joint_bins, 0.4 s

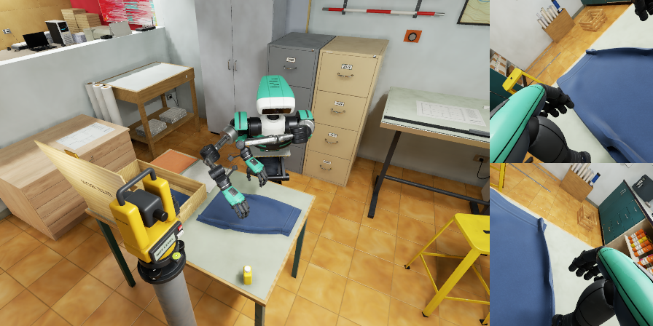R joints 90 40 -50 65 86 -75 -30, 697 -229 917, 5 6 -100, 67 74 8, 70, tips 15 4 124, 21 89 125, 4 89 125, -13 90 122, -27 88 109. L joints 124 -16 -97 71 80 -112 129, 488 -136 917, 4 5 -100, -67 -74 -7, 70, tips 15 -4 124, 21 -89 125, 4 -89 126, -12 -90 122, -28 -91 108. Torso joints 139. Base. Camera 1607 -227 1862, -81 2 -59, 4 100 -1

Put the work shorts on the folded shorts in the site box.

119 128 128 128 127 134 124 185 128 128 128 128 128 128 128 128 128 128 128 128 128 128 128 119 126 122 128 123 133 132 186 128 128 128 128 128 128 128 128 128 128 128 128 128 128 128 128 128 128 128
